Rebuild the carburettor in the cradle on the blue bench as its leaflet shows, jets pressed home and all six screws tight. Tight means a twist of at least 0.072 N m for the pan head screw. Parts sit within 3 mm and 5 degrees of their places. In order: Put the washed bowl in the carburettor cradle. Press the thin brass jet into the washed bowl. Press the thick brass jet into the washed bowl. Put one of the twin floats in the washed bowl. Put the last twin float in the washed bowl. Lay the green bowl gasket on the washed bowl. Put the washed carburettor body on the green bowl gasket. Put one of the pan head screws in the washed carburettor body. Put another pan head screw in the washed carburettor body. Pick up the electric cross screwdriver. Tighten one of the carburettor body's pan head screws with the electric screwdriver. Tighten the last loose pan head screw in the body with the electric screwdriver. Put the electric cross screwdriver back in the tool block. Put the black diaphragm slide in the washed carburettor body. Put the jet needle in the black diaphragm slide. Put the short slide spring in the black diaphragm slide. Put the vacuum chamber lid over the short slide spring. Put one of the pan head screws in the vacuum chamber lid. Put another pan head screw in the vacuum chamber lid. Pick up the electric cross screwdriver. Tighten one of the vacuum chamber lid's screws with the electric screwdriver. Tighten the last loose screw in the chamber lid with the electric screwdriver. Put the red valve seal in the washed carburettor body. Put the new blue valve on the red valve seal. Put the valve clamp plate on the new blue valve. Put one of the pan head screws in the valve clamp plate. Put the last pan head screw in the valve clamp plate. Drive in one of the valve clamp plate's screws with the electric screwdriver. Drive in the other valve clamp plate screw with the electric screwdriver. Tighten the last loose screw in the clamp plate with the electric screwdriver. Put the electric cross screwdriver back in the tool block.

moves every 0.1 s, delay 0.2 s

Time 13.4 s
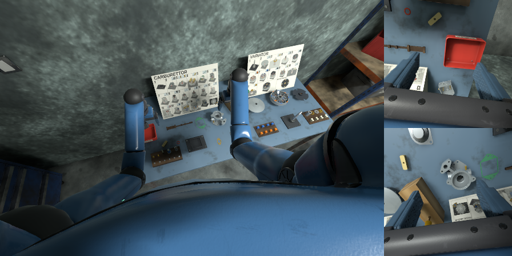C563 R552679376500600500402500480094e552642299 L442679346500600500402500480094e444645270

hold
R501501495502499501500
R502503489505498502500
R504501480508498502500
R507496470510499501500
R508495465510501499500
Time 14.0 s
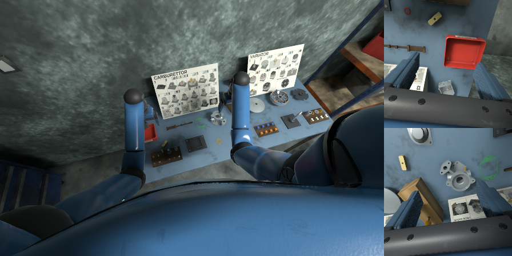C563 R553679371498600507403499477094e552645290 L442679346500600500402500480094e444645270

R508497465508502498500
R506500470505502499500
R504501478503501499500
R503502487
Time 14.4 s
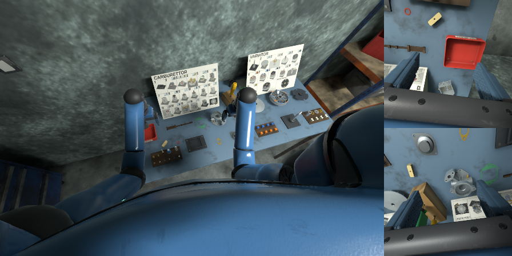C563 R556678358499598519402503479094e552650275 L442679347500600500402500480094e444645271

R501501495
hold
R500500500
hold
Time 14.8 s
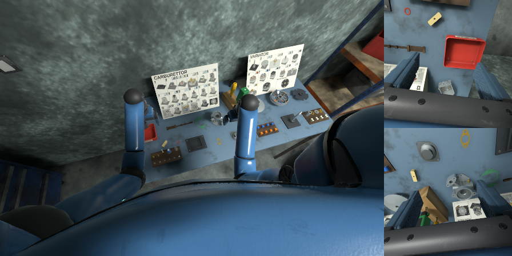C563 R557678353500598521402504480094e552651267 L442679346500600500402500480094e444645271

B501496501
B505486503
B510473506
B515461508
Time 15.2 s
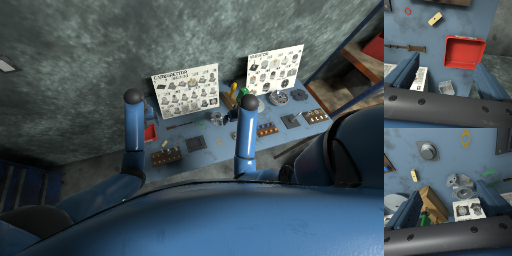C563 R558678354501598521402505480094e554651268 L442679347501600500402501480094e446645272

B518452510
B520447511
B520446511
B519449510
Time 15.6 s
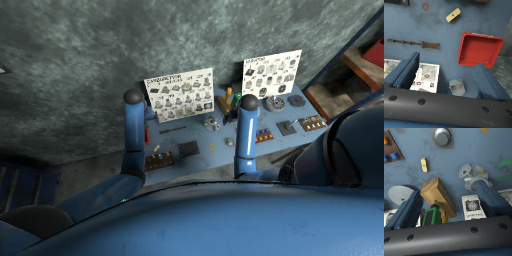C563 R557678353500598521402505480094e550651265 L442679346500600500402500480094e442645269

B516456510
B513465508
B508477505
B503490502
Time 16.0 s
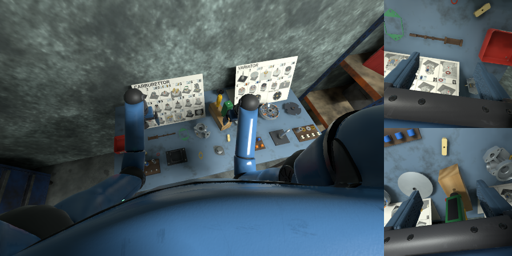C563 R557679353500598520402504480094e549651265 L441679346500600500402500480094e442645269

hold
hold
hold
hold
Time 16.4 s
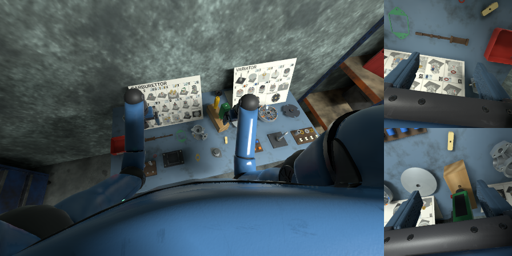C563 R557679353500598520402504480094e551651267 L441679346500600500402500480094e444645270

hold
hold
hold
hold
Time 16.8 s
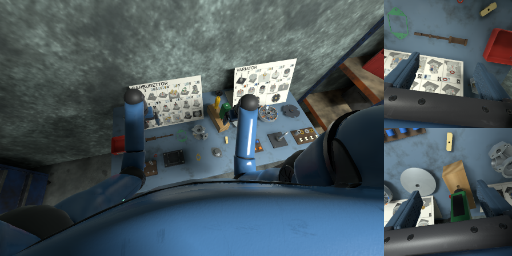C563 R557679353500598521402504480094e552651267 L442679346500600500402500480094e444645270

hold
L492499505502498501484
L486500512504497501500
L480504517505495502500
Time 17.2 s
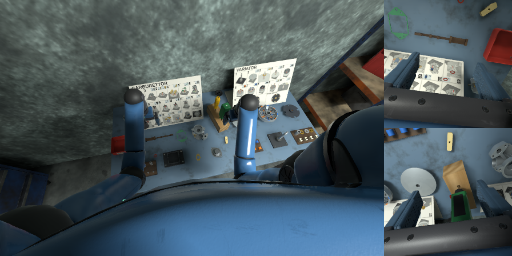C563 R557678353500598521402504480094e552651267 L441679347500600500402500479094e445645271

L474509521507493503500
L467514524509492503500
L462516525511491503500
L459515524512489503500
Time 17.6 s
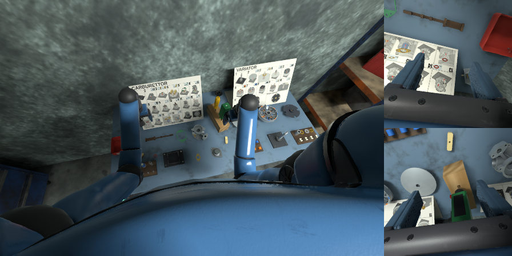C563 R557679353500598521402504480094e552651267 L431682355496599509404499471078e442644272

L458513523512488503500
L456510523510488503500
L455508523509488502500
L458507525506490502500
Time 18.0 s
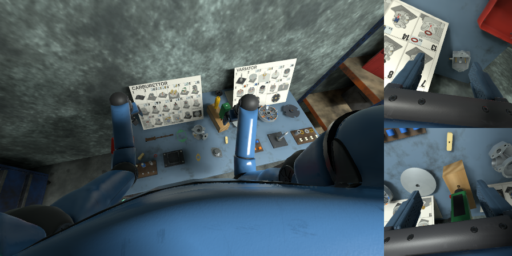C563 R557678353500598521402504480094e552651267 L413688366489596524411501455078e438643274

L464507526502492502500
L473509525499494501500
L481512521498496501500
L490513515498498501500
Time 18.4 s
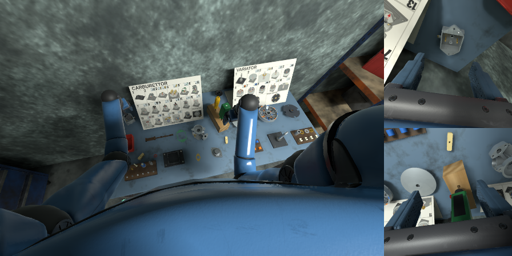C563 R557678353500598521402504480094e552651267 L395692377483595528418502443078e431637283

L496512508
L499507503
L500501500
hold
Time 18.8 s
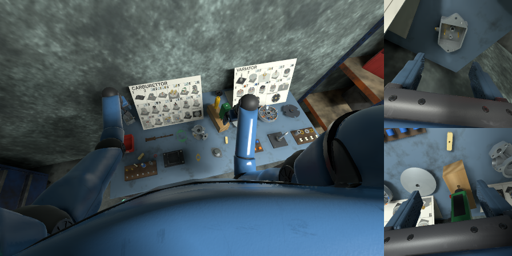C563 R557679353500598520402504480094e552651267 L391698382482595525419500441078e427629292

hold
R500500500 L500501500
R500505500e500505500 L500505500e500505500
R500513500e500513500 L500512500e500513500
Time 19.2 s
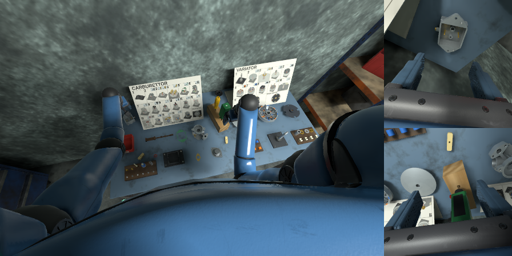C563 R557678353500598521402504480094e552651267 L391698382482595525419500441078e427629293

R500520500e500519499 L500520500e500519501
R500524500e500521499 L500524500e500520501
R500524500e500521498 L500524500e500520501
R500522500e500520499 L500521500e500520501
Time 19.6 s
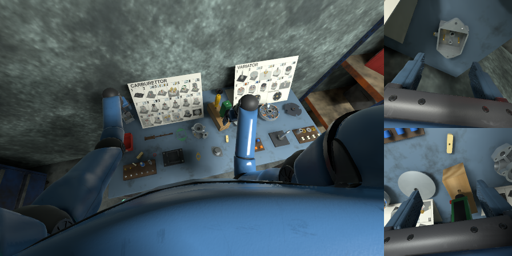C563 R557679353500598521402504480094e552650267 L391699382482595525419500441078e427628293

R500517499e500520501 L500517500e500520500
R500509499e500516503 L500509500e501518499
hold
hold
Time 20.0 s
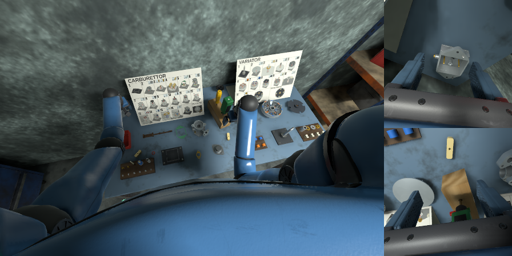C563 R557679353500598520402504480094e552650266 L391699382482595525419500441078e427628293

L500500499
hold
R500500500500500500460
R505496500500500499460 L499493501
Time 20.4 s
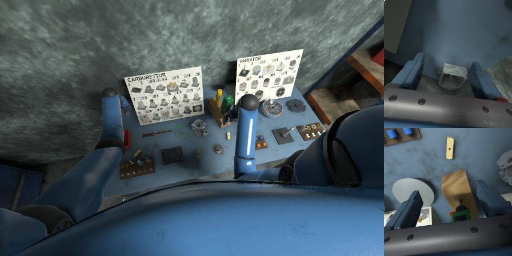C563 R557678353500598521402504480094e552651267 L391698382482595525419500441078e427629293

R514489499501500498460 L498483502
R524485498503500497460 L494473504
R533484497503501496460 L490467507500501500500
R540484496504501495500 L485461512500502500500
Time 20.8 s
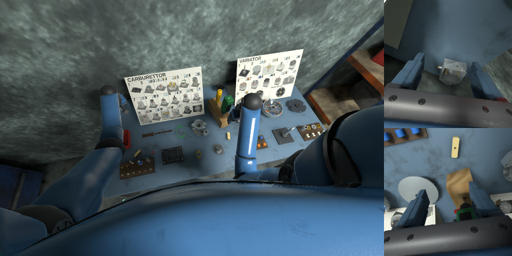C563 R562675353502598522402507480063e552651267 L390693383482595525419500441078e427629293

R544484496505500494500 L482457515500503500500
R542485496504501494500 L481457516499503500500
R537487497503501495500 L481459516499503500500
R529490497502500496500 L482462515500503500500
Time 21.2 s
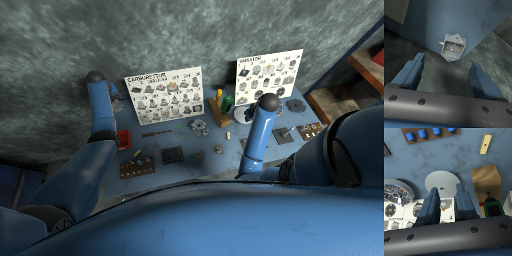C563 R579668351509595528403515481030e554651268 L383675389482595526417500444078e422623298

R522492498 L483468513500502500500
R514495499 L486482509500502500500
R505498499 L491498505
L496505503
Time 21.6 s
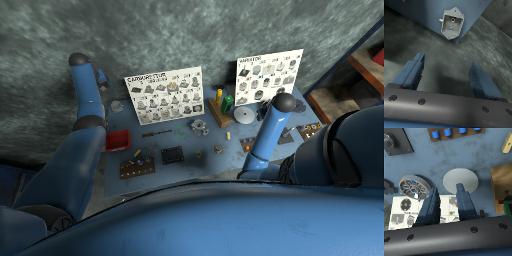C563 R591664350513594531404520482030e556651269 L375659395483595526415500447078e416611306

L499503501
hold
hold
hold
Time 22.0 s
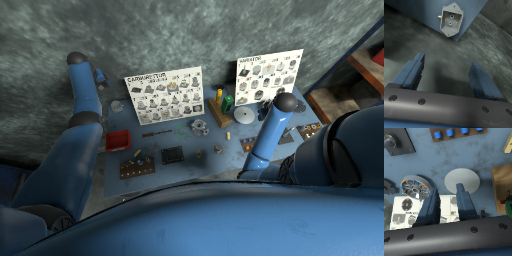C563 R592664350514594530404520482030e557651270 L374661396484595526415500448078e415608307

hold
R500500500 L500500500
R500504500e500504499 L500504500e500504500
R500510500e500510499 L500510500e500510500
R500515500e500517500 L500516500e500517500
R500520500e499520499 L500521500e500521500
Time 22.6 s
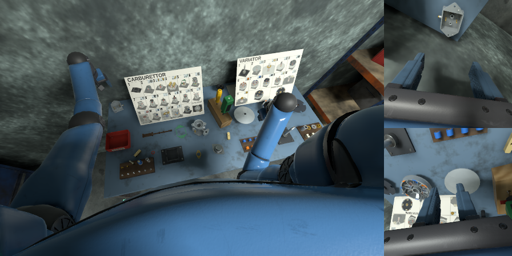C563 R592664350514594530404520482030e557652270 L374661396484595526415500448078e415608307

R500525500e498521497 L500525500e500521499
R500525500e498520497 L500524500e500520500
R501521500e499520498 L500521500e500520500
R500519499e500520499 L500519500e500520500
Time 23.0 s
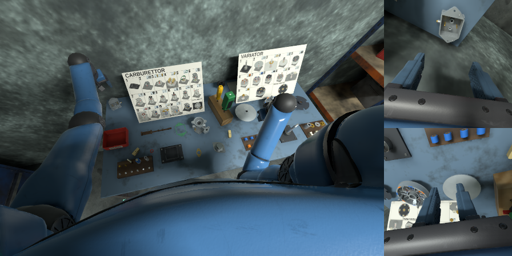C563 R592665350514594530404520482030e556651269 L374662396484595526415500448078e415608307

R500519500e500520499 L500519499e500521500
R500518500e500520500 L500518500e500520499
R500518500e500520500 L500518500e500520500
R500520500e500520499 L500519500e500520500
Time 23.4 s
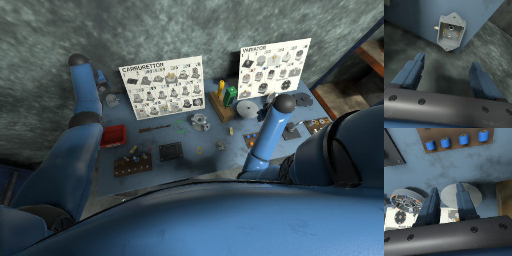C563 R592666350514594531404520482030e556652269 L374663396484595526415500448078e415609307

R500519500e500520499 L500519500e500520500
R500519500e500520499 L500519500e500520500
R500519500e500520499 L500519499e500520500
R500519499e500520499 L500519499e500520499
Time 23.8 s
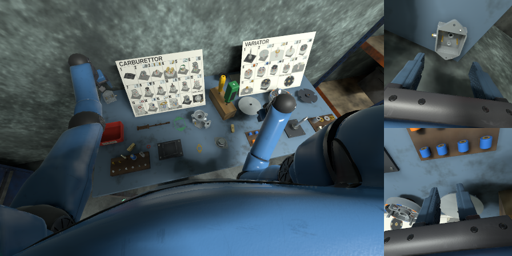C563 R592665350514594531404520482030e556652269 L374662396484595526415500448078e415609307

R500516499e500520501 L500516500e500520500
R500510500e501516503 L500510500e500516500
hold
hold
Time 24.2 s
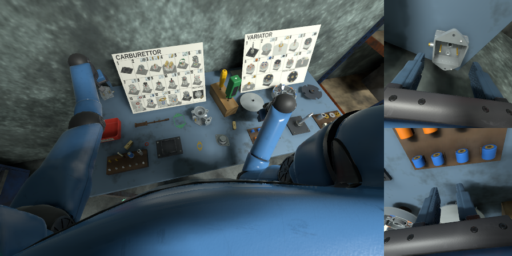C563 R592665350514594530404520482030e557651270 L374661396484595526415500448078e415608307

hold
hold
hold
L500506500
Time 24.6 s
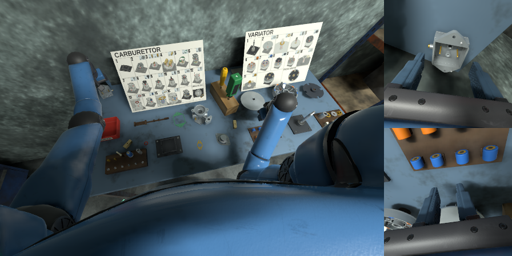C563 R592664350514594531404520482030e557651270 L374661396484595526415500448078e415608307

L500511500500501499500
L500511500
L499510500
L500509499
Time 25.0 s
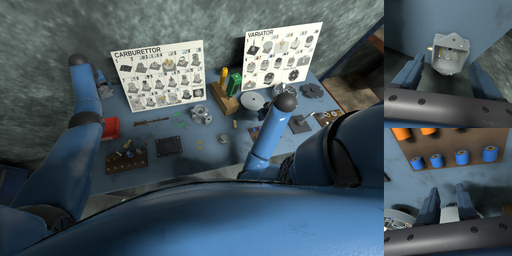C563 R592664350514594530404520482030e557651270 L374663396484595526414500448078e415607307

L500506500
hold
L500501500
L500500500500500500473
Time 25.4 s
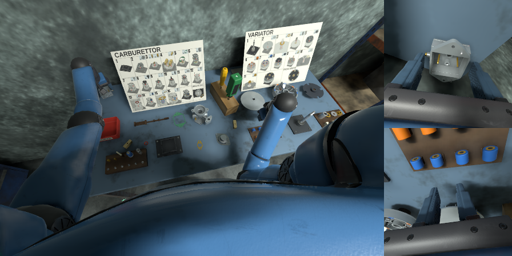C563 R592664350514594530404520482030e557651270 L373667396485595526414501448078e414607307

hold
hold
L500500499
hold
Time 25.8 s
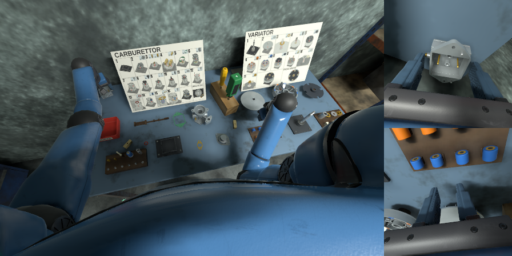C563 R592664350514594530404520482030e557651270 L373667396485595526414501448076e414607308

hold
L500499500
L501494500
L501487499
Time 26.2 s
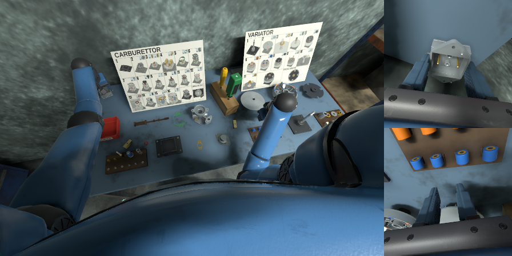C563 R592664350514594530404520482030e557651270 L373667396485595526414501448060e414607307

L501484499
L500484500
L500489500
hold
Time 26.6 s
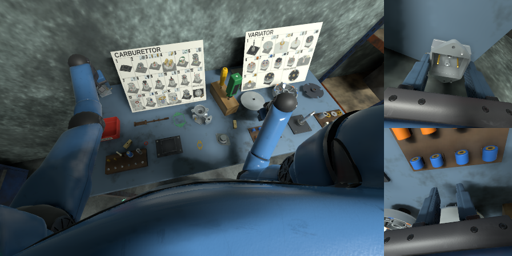C563 R592664350514594530404520482030e557651270 L374662396485595526414501448060e415608307

hold
hold
hold
R501497500 L500497500
R501493500e500494499 L500492500e500495499
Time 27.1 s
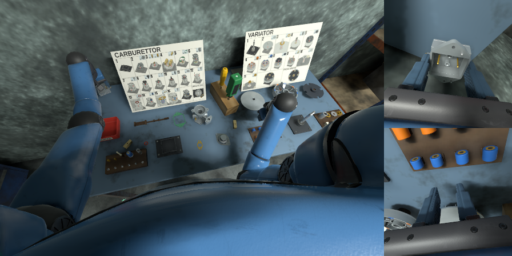C563 R592664350514594530404520482030e557651270 L374661396485595526414501448060e415608307

R500488499e499487498 L500487500e501489499
R500484499e499483498 L500484499e501484499
R500480499e500481500 L500480499e500482499
R500476500e501480502 L500475500e500481500
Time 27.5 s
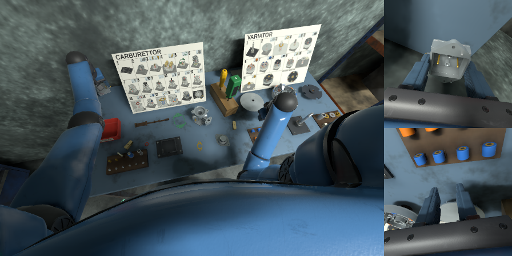C563 R592664350514594530404520482030e557652270 L374660396485595526414501448060e415609307

R500475500e501480502 L500475500e500481500
R500478500e500480500 L501478500e500481500
R500481500e499480499 L500480500e501481500
R500481500e499480499 L500480500e500481499
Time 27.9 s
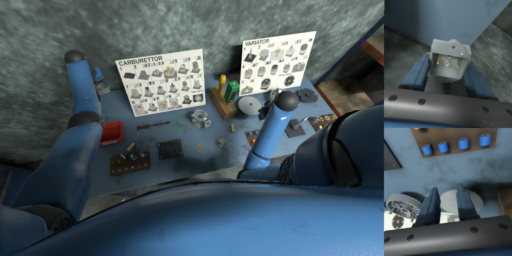C563 R592662350514594531404520482030e557651271 L374658396485595526414501448060e415607307

R500480499e500480499 L500479500e500481499
R500480499e499480499 L500480500e500481499
R500480500e500480499 L500480500e500481499
R500481500e499480499 L500480499e500481499
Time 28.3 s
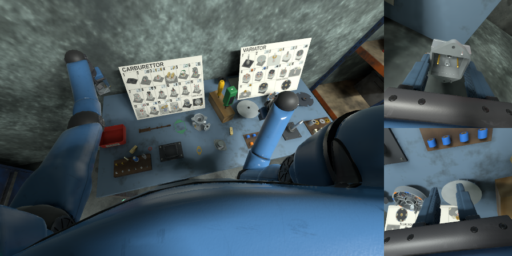C563 R592662350514594530404520482030e557652271 L374658396485595526414501448060e415609307

R500480500e500480499 L500479499e500481499
R500480500e499480499 L500480500e500481500
R501479500e500480499 L500480500e500481500
R501481499e499480499 L500481500e500481500
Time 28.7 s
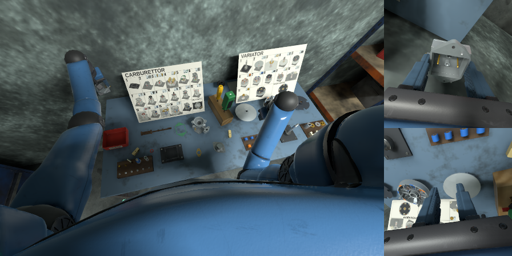C563 R592662350514594531404520482030e557651271 L374659396485595526414501448060e415608307

R500481500e499480499 L500480500e500481500
R500480500e499480499 L500479500e500481500
R500479500e499480499 L500479500e500481499
R500479499e500480499 L500479499e500481499
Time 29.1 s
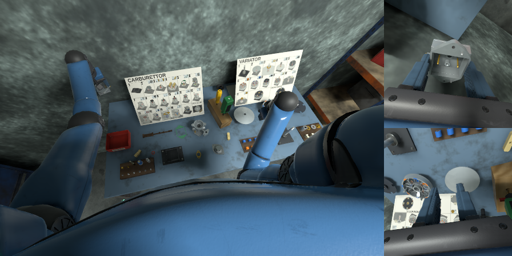C563 R592662350514594530404520482030e557652271 L374659396485595526414501448060e415609307

R500479499e500480499 L500479499e500481499
R500481500e499480499 L500480500e500481500
R500481500e499481499 L500481500e500481500
R500481500e499481499 L500481500e501482500
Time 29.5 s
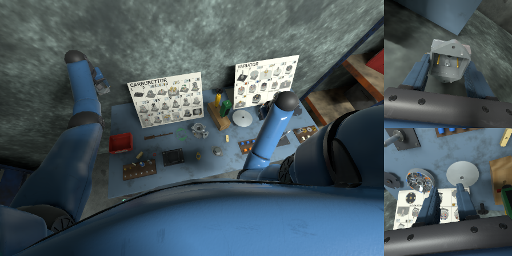C563 R592662350514594531404520482030e557652271 L374659396485595526414501448060e415609307

R500482500e499481498 L500482500e501482499
R500486500e498481496 L501485500e501482499
R500490499e498485496 L501489499e501486499
R501495499 L500494499
